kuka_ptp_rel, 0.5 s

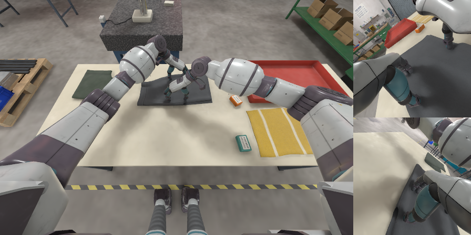R joints 81 38 -77 99 88 -56 -40, 633 -4 28, 0 0 -100, -2 100 0, 80, tips 22 8 154, 30 108 155, 6 109 154. L joints 74 15 -47 63 76 -77 -61, 814 -6 24, 0 -1 -100, 0 100 -1, 80, tips 21 -8 153, 30 -108 155, 6 -108 154. Torso joints 487. Base. Head 0 62. Camera 176 0 632, 47 0 -88, 0 -100 0

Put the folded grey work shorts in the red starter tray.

R: PTP_REL {A1 -0.54, A2 -0.30, A3 -0.09, A4 -0.76, A5 -0.15, A6 0.35, A7 -0.65}
L: PTP_REL {A1 -0.08, A2 -0.13, A3 0.00, A4 -0.50, A5 -0.01, A6 0.18, A7 -0.42}
L: GRIP(80.3)
